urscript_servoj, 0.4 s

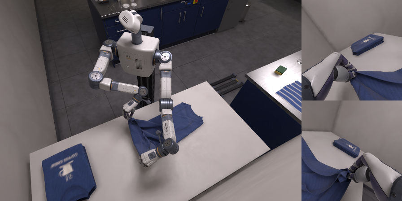R joints 89 -7 -105 99 43 -115 142, 499 84 162, 39 -3 -92, 74 -58 34, 0, tips 13 36 126, 20 51 126, 3 51 127, -13 46 122, -28 49 109. L joints 59 15 12 44 52 -84 -55, 741 271 162, 10 -38 -92, -69 63 -34, 0, tips 16 -40 125, 22 -51 126, 4 -48 126, -12 -47 122, -28 -49 110. Torso joints 692. Base. Camera 1000 416 1183, -56 -18 -81, -31 95 0
servoj([1.5590, -0.1198, -1.8266, 1.7302, 0.7572, -2.0083, 2.4736]) # right
rq_move(255) # right
set_thumb([0.013, 0.036, 0.126]) # right
set_index([0.020, 0.051, 0.126]) # right
set_middle([0.003, 0.051, 0.127]) # right
set_ring([-0.013, 0.046, 0.122]) # right
set_little([-0.028, 0.049, 0.109]) # right
servoj([1.0384, 0.2599, 0.2101, 0.7653, 0.9037, -1.4668, -0.9681]) # left
rq_move(255) # left
set_thumb([0.016, -0.040, 0.125]) # left
set_index([0.022, -0.051, 0.126]) # left
set_middle([0.004, -0.048, 0.126]) # left
set_ring([-0.012, -0.047, 0.122]) # left
set_little([-0.028, -0.049, 0.110]) # left
set_torso([0.692])
set_base([0.000, 0.000, 0.0000])

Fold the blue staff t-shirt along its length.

servoj([1.5272, -0.1052, -1.8157, 1.7307, 0.7248, -1.9806, 2.4471]) # right
set_thumb([0.017, 0.059, 0.118]) # right
set_index([0.020, 0.041, 0.122]) # right
set_middle([0.004, 0.044, 0.123]) # right
servoj([1.0672, 0.2046, 0.3867, 0.7272, 0.7053, -1.5129, -1.0201]) # left
set_thumb([0.016, -0.057, 0.119]) # left
set_index([0.020, -0.040, 0.122]) # left
set_middle([0.004, -0.044, 0.124]) # left
set_little([-0.028, -0.050, 0.109]) # left
set_torso([0.693])
set_base([0.000, 0.000, 0.0001])
